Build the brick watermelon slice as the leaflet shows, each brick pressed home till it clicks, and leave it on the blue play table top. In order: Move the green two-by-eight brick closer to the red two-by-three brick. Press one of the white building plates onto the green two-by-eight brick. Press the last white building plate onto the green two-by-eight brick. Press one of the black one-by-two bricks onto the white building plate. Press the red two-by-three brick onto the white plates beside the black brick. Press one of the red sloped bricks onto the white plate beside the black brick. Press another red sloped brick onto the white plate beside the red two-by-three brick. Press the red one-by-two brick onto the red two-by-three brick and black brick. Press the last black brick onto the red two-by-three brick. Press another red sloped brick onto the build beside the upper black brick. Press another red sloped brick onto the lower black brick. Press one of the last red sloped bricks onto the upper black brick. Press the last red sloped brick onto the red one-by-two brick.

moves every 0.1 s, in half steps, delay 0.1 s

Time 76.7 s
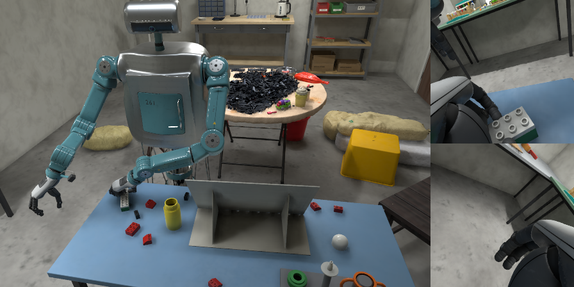C531 R332699467500600500417500444048t515515625i523578625m506578625e343657554 L394712500489594533596502527018t519476605i517432608m506455563e492652504

Lt498506501i499493500m500501502
Li499493500m500501505
Lt498502500m500502507
Lm500501507
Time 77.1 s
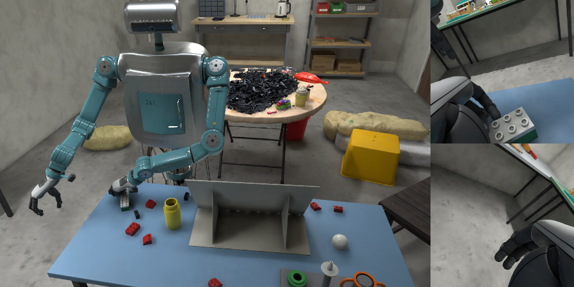C531 R332699467500600500417500444048t515515625i523578625m506578625e343657554 L394712500489594533596502527026t517482606i516426608m506456565e492652504

Lt499500500m500502505
Rt500497500i500504501m500496499 Lm500500505
Rt499489501i497510502m499483489 Lm500499505
Rt500483500i495520500m499470471
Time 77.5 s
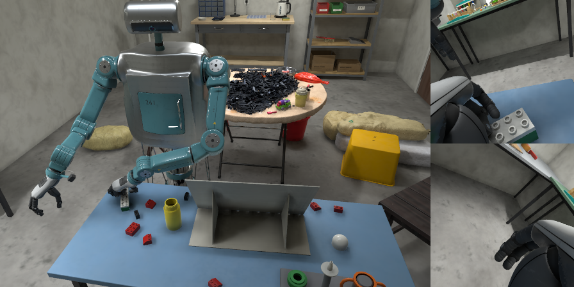C531 R332699467500600500417500444048t515515625i524579625m506577625e343657554 L394712500488594533596502527026t516482606i516424608m506458571e492652504

Rt501481499i494519499m500471456 L502504501m500498505
Rt500483497i494516497m501484463 Lm499498505
Rm501495483
Rt500493499m501499494
